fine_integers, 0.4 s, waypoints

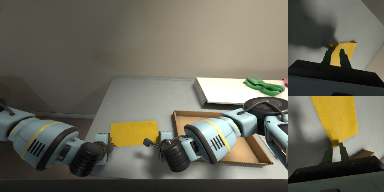R 368 -83 33, 53 8 -85, 85 -3 53, 22. L 358 177 34, 53 0 -85, 85 -1 53, 25. Base. Head 0 46. Camera 165 0 572, 70 0 -72, 0 -100 0
36766,-8257,3283,19443,19282,6351,2227,35835,17651,3402,19124,18977,5450,2458,0,0,0,-9,7979

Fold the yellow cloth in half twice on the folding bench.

35204,-8191,4648,19632,19466,6119,3026,34162,17635,4644,19272,19119,5234,2757,2,9,0,-13,7980
